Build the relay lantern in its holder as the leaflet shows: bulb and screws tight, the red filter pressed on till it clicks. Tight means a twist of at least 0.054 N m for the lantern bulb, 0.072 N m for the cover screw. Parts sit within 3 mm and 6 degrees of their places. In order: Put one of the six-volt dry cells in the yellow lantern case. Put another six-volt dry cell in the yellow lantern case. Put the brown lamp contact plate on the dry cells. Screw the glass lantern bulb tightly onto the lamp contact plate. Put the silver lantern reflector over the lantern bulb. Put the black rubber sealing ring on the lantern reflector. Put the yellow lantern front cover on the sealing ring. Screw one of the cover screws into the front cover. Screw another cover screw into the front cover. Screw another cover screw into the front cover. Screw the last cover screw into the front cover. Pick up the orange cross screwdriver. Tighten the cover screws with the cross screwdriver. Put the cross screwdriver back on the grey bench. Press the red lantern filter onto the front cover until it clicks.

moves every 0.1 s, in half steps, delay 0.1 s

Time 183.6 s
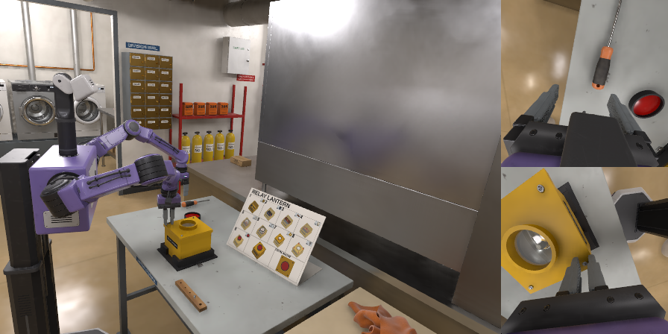C516 R420669581500600500412500452017e424584502 L407684712500600500568500427094e347586673

R500500500500368500500
R500502498500370500500e515552485
R500502500500370500500
R500502500500368500500
R500500500500368500500e509546488
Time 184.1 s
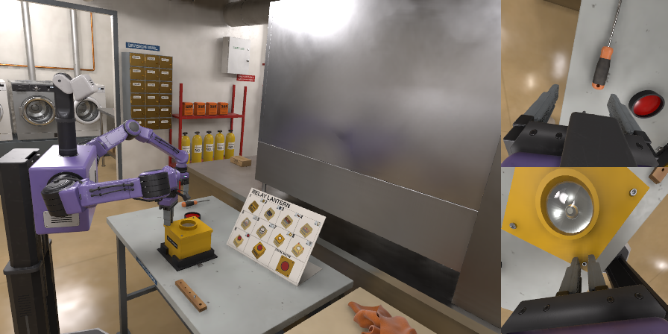C516 R420669581500600500494500400017e428596499 L407684712500600500568500427094e347586673

R500500498500368502500
R498500498502368502500
R500500500502368500500e502542496
R498500500502368500500
R500500500500368500500e500548498 Le496506502
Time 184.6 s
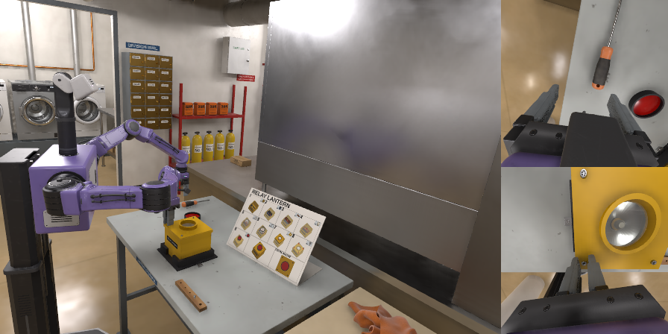C516 R420669581500600500583500444017e429605498 L407684712500600500568500427094e347586673

R500498500500368500500
R500500500500372500500e498548502
R500502500500390500500
R500502500500412500500
R500502500500428500500e496538500
